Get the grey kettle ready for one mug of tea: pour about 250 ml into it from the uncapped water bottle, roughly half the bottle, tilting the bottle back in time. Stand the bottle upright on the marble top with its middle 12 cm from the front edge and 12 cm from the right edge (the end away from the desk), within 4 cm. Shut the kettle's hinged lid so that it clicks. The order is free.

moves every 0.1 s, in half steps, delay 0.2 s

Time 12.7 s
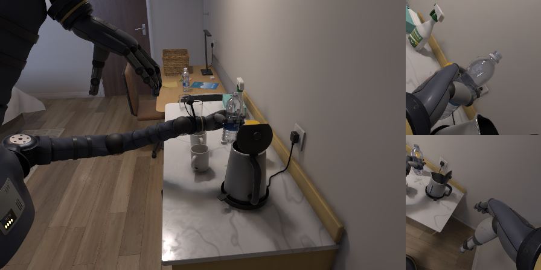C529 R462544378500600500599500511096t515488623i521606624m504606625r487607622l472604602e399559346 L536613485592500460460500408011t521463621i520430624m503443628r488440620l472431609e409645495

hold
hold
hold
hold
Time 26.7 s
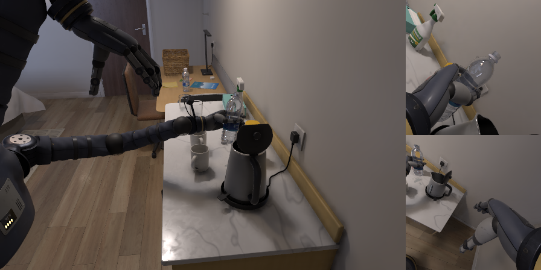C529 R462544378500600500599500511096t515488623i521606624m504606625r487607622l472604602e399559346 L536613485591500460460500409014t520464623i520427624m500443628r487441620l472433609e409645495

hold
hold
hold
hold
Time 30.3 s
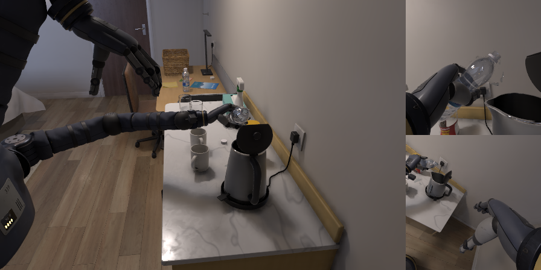C529 R462544378500600500599500511096t515488623i521606624m504606625r487607622l472604602e399559346 L538612477585547478448575459014t521464623i520427624m500444628r487442620l472434609e408622501

L494492506547500513500e495434488
L494488502537500513500e497444484
L496488500527500510500e499458484
L496492498518500505500e499470488
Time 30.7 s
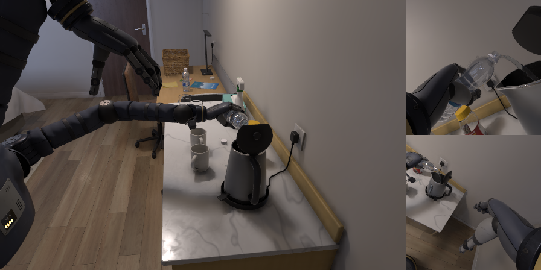C529 R462544378500600500599500511096t515488623i521606624m504606625r487607622l472604602e399559346 L536615483578562503438578496014t521465623i520427624m500444628r487442620l472434609e405609500

L498494500510500503500e499482492
L498496500506500502500
hold
hold
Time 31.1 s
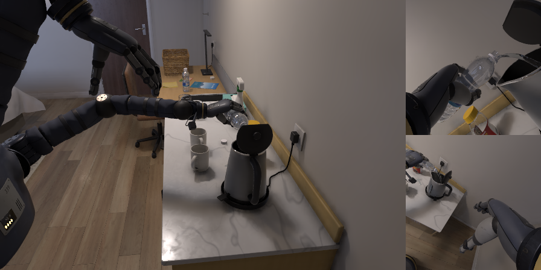C529 R462544377500600500599500511096t515488623i521606624m504606625r487607622l472604602e399559347 L536614483575565512434575507014t521464623i520427624m500444628r487442620l472434609e405603498

hold
hold
hold
hold
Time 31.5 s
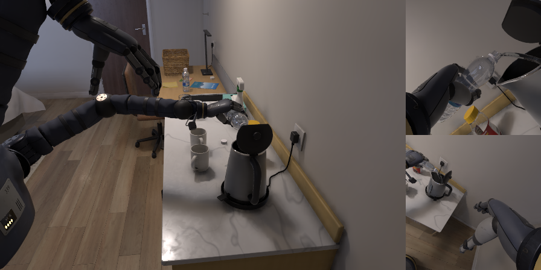C529 R462544378500600500599500511096t515488623i521606624m504606625r487607622l472604602e399559347 L536614484575565513434575508014t521464623i520427624m500444628r487442620l472434609e405603498

hold
hold
hold
hold
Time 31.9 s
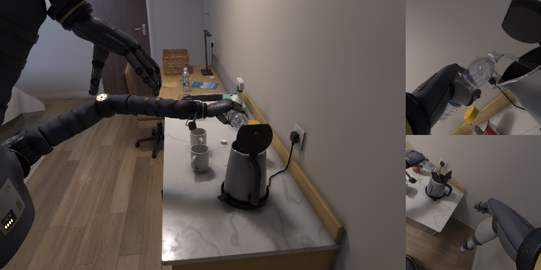C529 R462544378500600500599500511096t515488623i521606624m504606625r487607622l472604602e399559347 L536614483575565513434575508014t521464623i520427624m500444628r487442620l472434609e405603498

hold
hold
hold
hold
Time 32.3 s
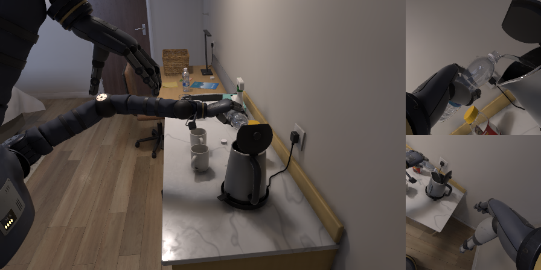C529 R462544378500600500599500511096t515488623i521606624m504606625r487607622l472604602e399559347 L536614483575565513434575508014t521464623i520427624m500444628r487442620l472434609e405603498

hold
hold
hold
hold
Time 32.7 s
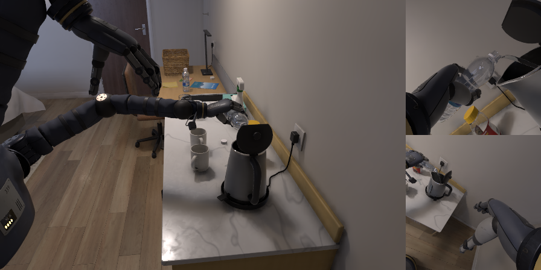C529 R462544377500600500599500511096t515488623i521606624m504606625r487607622l472604602e399559347 L536614483575565513434575508014t521464623i520427624m500444628r487442620l472434609e405603498

hold
hold
hold
hold
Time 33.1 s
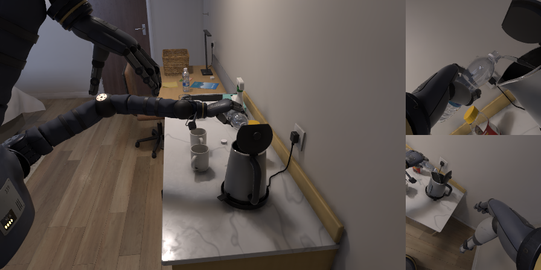C529 R462544377500600500599500511096t515488623i521606624m504606625r487607622l472604602e399559347 L536614483575565513434575508014t521464623i520427624m500444628r487442620l472434609e405603498

hold
hold
hold
hold
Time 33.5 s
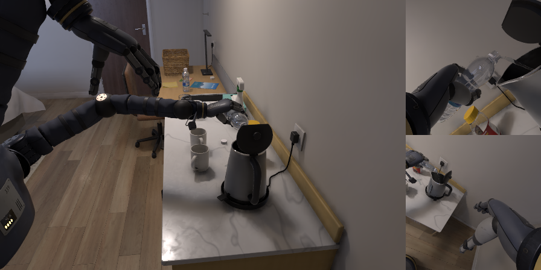C529 R462544377500600500599500511096t515488623i521606624m504606625r487607622l472604602e399559347 L536614483575565513434575508014t521464623i520427624m500444628r487442620l472434609e405603498

hold
hold
hold
hold
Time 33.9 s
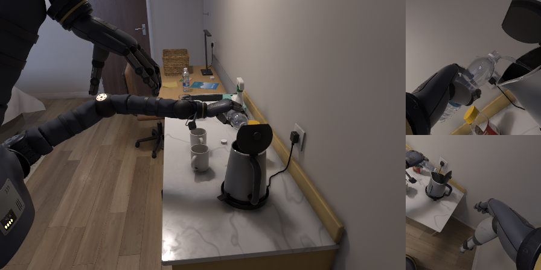C529 R462544377500600500599500511096t515488623i521606624m504606625r487607622l472604602e399559347 L536614483575565513434575508014t521464623i520427624m500444628r487442620l472434609e405602498

hold
hold
L498502498488500497500
L498504498476500494500
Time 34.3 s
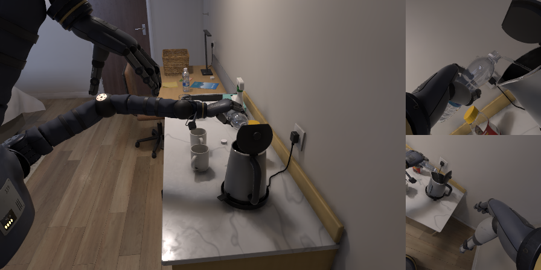C529 R462544377500600500599500511096t515488623i521606624m504606625r487607622l472604602e399559347 L536614483575565513434575508014t521464623i520427624m500444628r487442620l472434609e405602498

L500508500468500492500
L500506498467500490500
L500504494465500490500
L501498492465498490500e504538506
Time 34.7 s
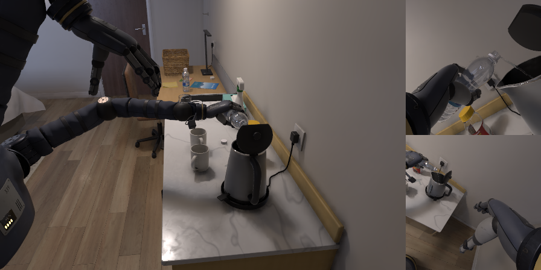C529 R462544377500600500599500511096t515488623i521606624m504606625r487607622l472604602e399559347 L536614483578563503437578496014t521464623i520427624m500444628r487442620l472434609e405608500

L501496488465500490500
L503492486465500490500
L505490484464500492500
L503486482465500490500
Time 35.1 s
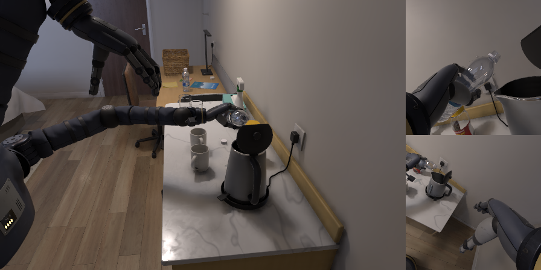C529 R462544378500600500599500511096t515488623i521606624m504606625r487607622l472604602e399559347 L536614480582555487443578475014t521464623i520427624m500444628r487442620l472434609e406618502

L497486488465500490500
L490490495465500490500
L480490499464500492500
L470492498464502492500e485536517
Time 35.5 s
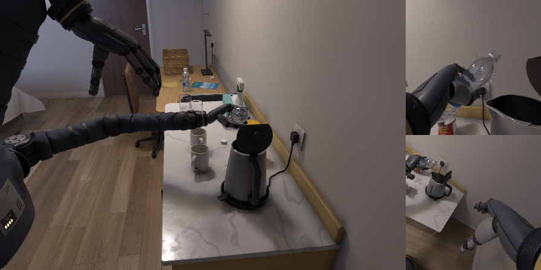C529 R462544377500600500599500511096t515488623i521606624m504606625r487607622l472604602e399559347 L537612477586543473449572453014t521464623i520427624m500444628r487442620l472434609e408626500

L461492491465502490500e481538521
L455494483464502492500
L450496474464502492500
L446500464464504492500
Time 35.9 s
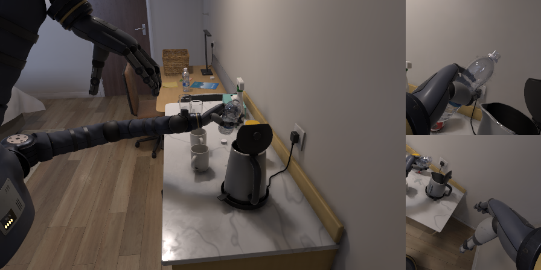C529 R462544378500600500599500511096t515488623i521606624m504606625r487607622l472604602e399559346 L531610476589528463454560435014t521464623i520427624m500444628r487442620l472434609e405635503

L443506454464504492500
L442508442466506492500e488550495
L445514426466506492500e495552484
L450518414468506492500e504556466
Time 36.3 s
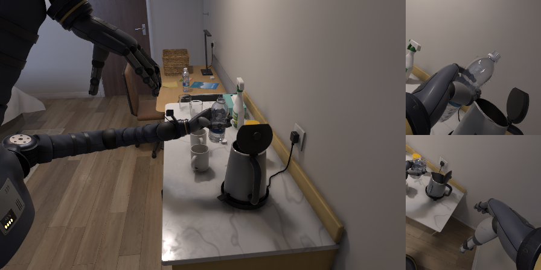C529 R462544378500600500599500511096t515488623i521606624m504606625r487607622l472604602e399559347 L519609468589511456456543422014t521464623i520427624m500444628r487442620l472434609e401646505

L454524407476506494500e509552459
L460526405486506495500e509544459
L469532404494506498500e513538455
L476534406498504500500e515532451
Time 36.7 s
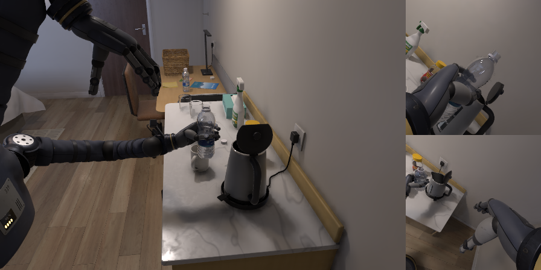C529 R461544378500600500599500511096t515488623i521606624m504606625r487607622l472604602e399559346 L508612451587495452455527415014t521464623i520427624m500444628r487442620l472434609e401658500

L480540406500504500500e514530449
L482544407500504500500e512530447
L486552411500504500500e508534444
L490558417500504500500e504534446
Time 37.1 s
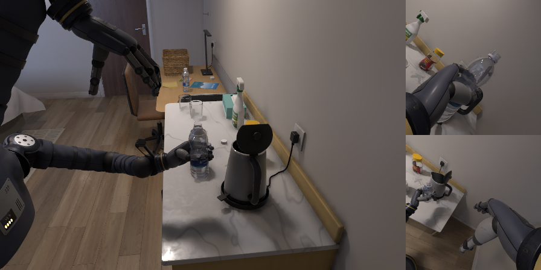C529 R461544378500600500599500511096t515488623i521606624m504606625r487607622l472604602e399559346 L503619434586492450453525416014t521464623i520427624m500444628r487442620l472434609e404665489

L493564427e499532452
L496564442502502500500e495530458
L499556460e492524471
L500546474500502502500e491518481
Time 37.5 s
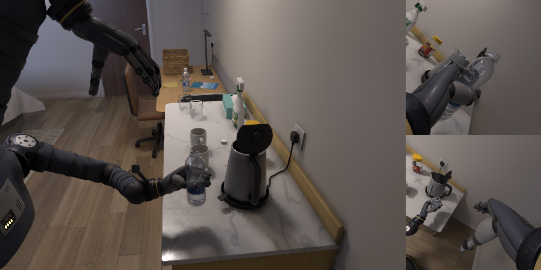C529 R462544377500600500599500511096t515488623i521606624m504606625r487607622l472604602e399559347 L500633413585492447451525417014t521464623i520427624m500444628r487442620l472434609e405673477

L501534488e493512491
L500528494e494510496
L500518498e496506500
L500512500
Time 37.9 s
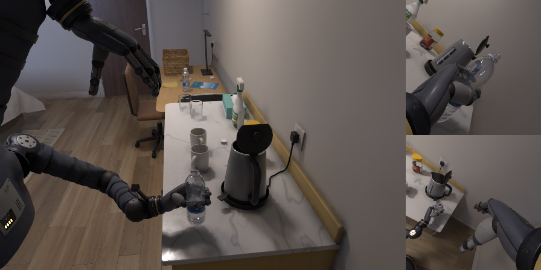C529 R462544377500600500599500511096t515488623i521606624m504606625r487607622l472604602e399559346 L500643406584492446450525417014t521464623i520427624m500444628r487442620l472434609e403677472

hold
hold
L498498500
hold
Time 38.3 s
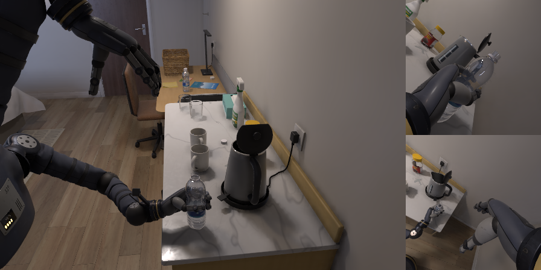C529 R462544377500600500599500511096t515488623i521606624m504606625r487607622l472604602e399559346 L500647406584492446449525417014t521464623i520427624m500444628r487442620l472434609e402678472

hold
hold
hold
hold
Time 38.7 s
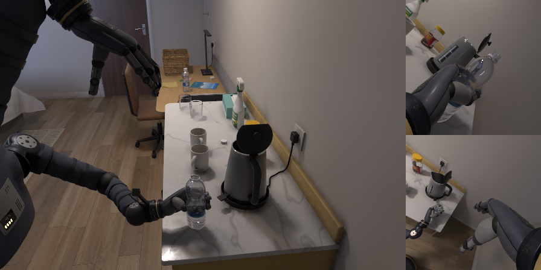C529 R462544377500600500599500511096t515488623i521606624m504606625r487607622l472604602e399559346 L500647406584492446449525417014t521464623i520427624m500444628r487442620l472434609e402678472

hold
hold
hold
L500500500
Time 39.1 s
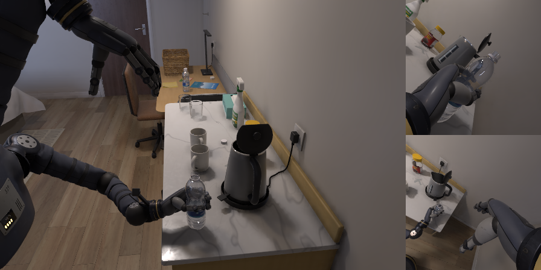C529 R462544377500600500599500511096t515488623i521606624m504606625r487607622l472604602e399559346 L500647406584492446449525417014t521464623i520427624m500444628r487442620l472434609e402678472

hold
hold
L500498500
hold
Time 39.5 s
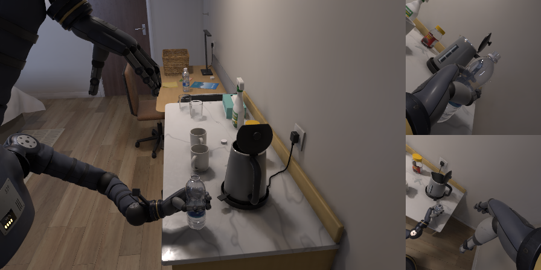C529 R462544377500600500599500511096t515488623i521606624m504606625r487607622l472604602e399559346 L500647406584492446450525417014t521464623i520427624m500444628r487442620l472434609e402678472

hold
L500502500
L500506500
L498510500
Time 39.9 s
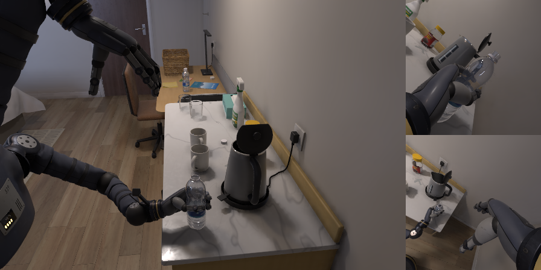C529 R462544377500600500599500511096t515488623i521606624m504606625r487607622l472604602e399559346 L501647406584492446449525417014t521464623i520427624m500444628r487442620l472434609e402678472

L498510500
L500506500
L500504500
L500498500
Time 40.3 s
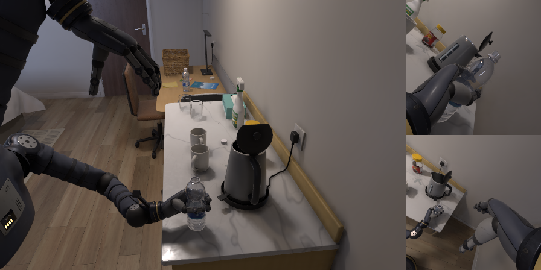C529 R462544377500600500599500511096t515488623i521606624m504606625r487607622l472604602e399559346 L500649406584492446449525417014t521464623i520427624m500444628r487442620l472434609e401679472

hold
hold
hold
hold
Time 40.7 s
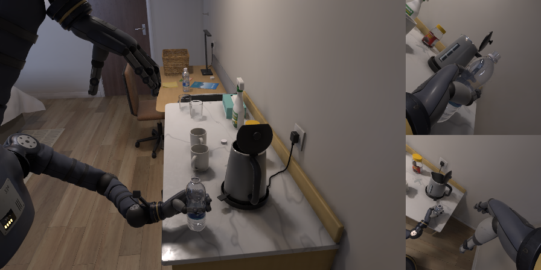C529 R461544377500600500599500511096t515488623i521606624m504606625r487607622l472604602e399559346 L501649406584493446449525417014t521464623i520427624m500444628r487442620l472434609e401679472

hold
L498500500500500498500t498480493i500502500m504514495
Lt499493498i500501500m502505498l500501500
L500500500t500501500i500499500m500499500r500499500l500499500
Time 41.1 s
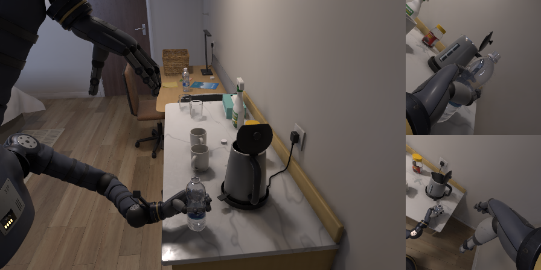C529 R461544377500600500599500511096t515488623i521606624m504606625r487607622l472604602e399559346 L501649406584492446449525417014t521464623i520427624m500444628r487442620l472434609e401679472

Lt500502500i500498500m499498500r500498500l500497500
Lt499501500i500497500m499497500r500497500l500496500
Lt499501500i500496500m499497499r500496500l500495500
Lt496513501i500486501m499483499r500487501l500489500
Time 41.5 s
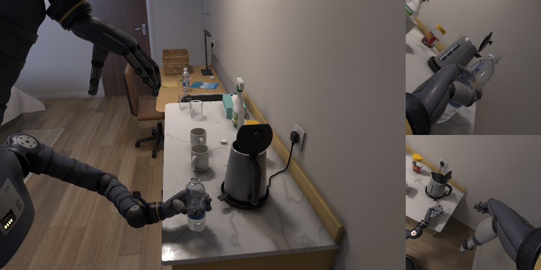C529 R461544377500600500599500511096t515488623i521606624m504606625r487607622l472604602e399559346 L500649406584492446450526417019t522468623i520426624m500442628r487441620l472433609e401680472

Lt493526500i501475500m501476498r500482502l500482500
Lt493536499i501472498m501473498r500478502l500481499
Lt496530500i500485499m502475499r500473501l500481495
Lt499520499i500494500m503476499r500478500l500483493
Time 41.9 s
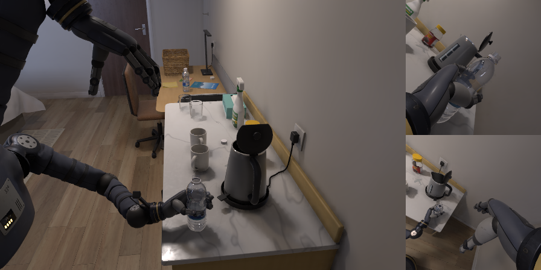C529 R461544377500600500599500511096t515488623i521606624m504606625r487607622l472604602e399559346 L501649406584492446450525417046t519480624i521411626m499427628r486428621l472420610e401680472

Lm503482499r501484499
Lr501490499
Lm501497499
Lt500501500r500496500
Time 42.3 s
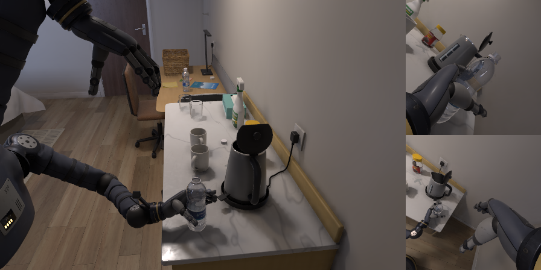C529 R461544377500600500599500511096t515488623i521606624m504606625r487607622l472604602e399559346 L501649406584492446450526417096t515511623i521395624m503397626r487400622l472400604e401680472

hold
Li500498499
hold
hold
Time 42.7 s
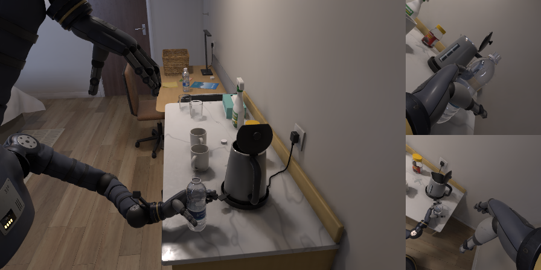C529 R461544377500600500599500511096t515488623i521606624m504606625r487607622l472604602e399559346 L501649406584492446450526417096t515512623i521395625m504394625r487393622l472397603e401680472

R506506502 L498500506
R516512505500500498500 L493500514i501496498e486514505
R531524512502498494500 L486500525e473524508
R543536517503498492500 L476502534i500497499e463532515
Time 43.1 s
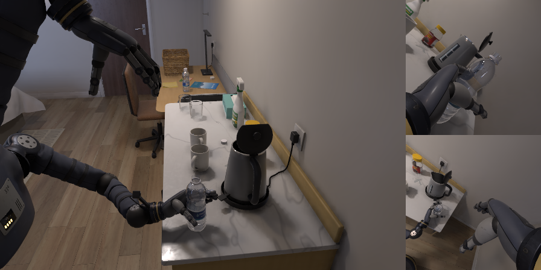C529 R462544378500600500599500511096t515488623i521606624m504606625r487607622l472604602e399559346 L500649407584492446450526417096t515513623i521397625m504394625r487393622l472397603e401680472

R557548522503498492500 L457502539e454536525
R568556531503496490500 L441500544
R572562535503496486500 L430482549
R574566531503496486500 L426462549
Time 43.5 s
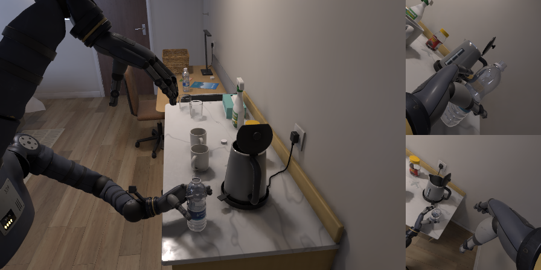C529 R471552381505600501599495512096t515488623i521606624m504606625r487607622l472604602e406564341 L494649413584492446450526418096t515512623i521396625m504394625r487393622l472397603e394686476

R574566529503496486500 L433452542e474490554
R574564533505496484500 L443452536e483484547
R576562537505494482500 L456460529e488486535
R576562537505494482500 L466470522
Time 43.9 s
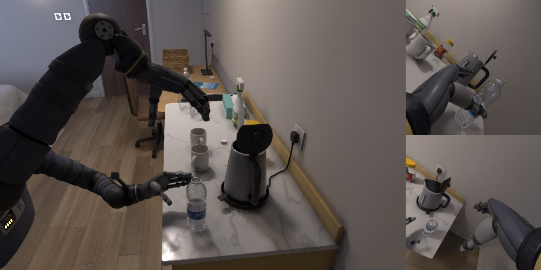C529 R488566388515599503598485515096t515488623i521606624m504606625r487607622l472604602e415572337 L479642424584492446450525417096t515512623i521395625m504394625r487393622l472397603e385687487

R574562537505494482500 L477480512
R571562539505494480500 L485490507
R569562541505494478500
R569562543506494476500 L498498502
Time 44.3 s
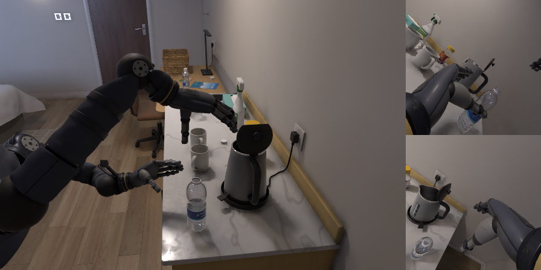C529 R505579397527596508594472518096t515488623i521606624m504606625r487607622l472604602e422582338 L471636429584492446450525417096t515512623i521395625m504394625r487393622l472397603e383685493

R567560547506492472500
R565558551506492468500
R557552552508492466500
R547542551508490466500
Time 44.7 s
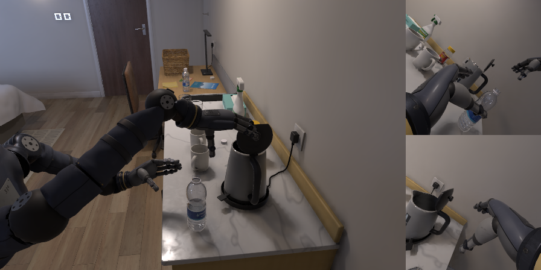C529 R521593407543590513587456522096t515488623i521606624m504606625r487607622l472604602e427592341 L470635429584492446450526417096t515512623i521395625m504394625r487393622l472397603e382685494

R530532552508490468500
R517522549508492472500
R505514550505494482500
R499508550
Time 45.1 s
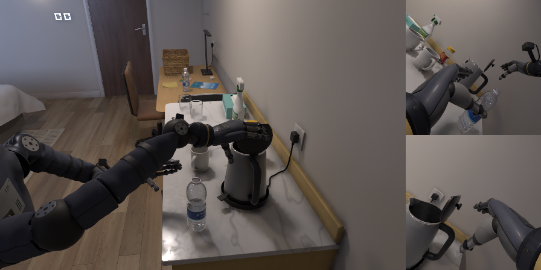C529 R531602418561576521572435524096t515488623i521606624m504606625r487607622l472604602e431601345 L470635429584492446450526417096t515512623i521395625m504394625r487393622l472397603e382685494

R497504550
R495502548
R495504544
R495506542
